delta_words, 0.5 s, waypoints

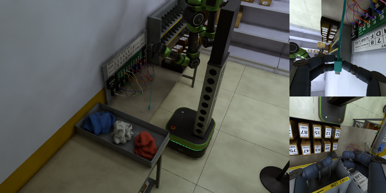R 415 1123 2191, -32 88 -35, -21 -43 -88, 22, tips 0 -20 130, 12 18 131, -12 19 130. L 94 1004 1712, 21 49 84, -97 1 24, 11, tips 0 15 127, 12 -13 130, -12 -12 131. Base. Camera 1490, 1 67 74, 100 -1 0

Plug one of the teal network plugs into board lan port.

R right 1 tipaway 0 close 1t500500500i500500500m500500500 L left 5 up 9 near 8 tipaway 4 ccw 5 close 11t500492497i500508496m500509495 B500500500
